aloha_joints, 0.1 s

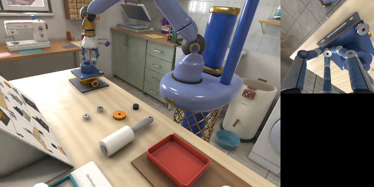R joints 49 37 -1 87 1 57 -70, 398 -397 88, 0 0 -100, 94 34 0, 20, tips 0 -18 147, 17 9 147, -16 9 147. Torso joints 558. Base. Camera 801 448 410, -60 -64 -48, -75 65 6
[0.854, 0.639, -0.018, 1.512, 0.013, 0.988, -1.226, 0.14, 0.000, -0.018, 0.147, 0.017, 0.009, 0.147, -0.016, 0.009, 0.147, 0.558, 0.000, 0.000, 0.000]

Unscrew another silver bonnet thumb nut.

[0.872, 0.640, 0.008, 1.512, -0.005, 0.988, -1.318, 0.03, 0.000, -0.010, 0.143, 0.004, 0.002, 0.141, -0.005, 0.003, 0.141, 0.558, 0.000, 0.000, 0.000]
